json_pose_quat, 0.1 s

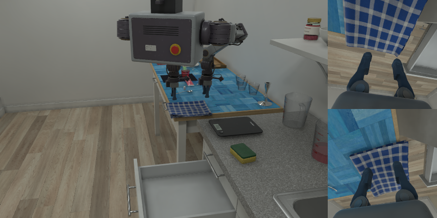R 353 -112 956, 0 0 -100, -88 -47 0, 44. L 254 57 957, 0 0 -100, -88 -47 0, 44. Base. Camera -1160 -432 1546, 85 33 -41, 36 -93 -1
{"right": {"position": [0.353, -0.112, 0.956], "rotation": [0.000, 0.857, -0.516, 0.001], "gripper": 0.044}, "left": {"position": [0.254, 0.057, 0.957], "rotation": [0.001, -0.857, 0.516, -0.001], "gripper": 0.044}, "base": [0.000, 0.000, 0.000]}

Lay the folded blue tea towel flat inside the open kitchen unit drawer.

{"right": {"position": [0.355, -0.112, 0.956]}, "left": {"position": [0.256, 0.058, 0.957], "rotation": [0.002, -0.857, 0.516, 0.000]}, "base": [0.041, 0.023, 0.000]}
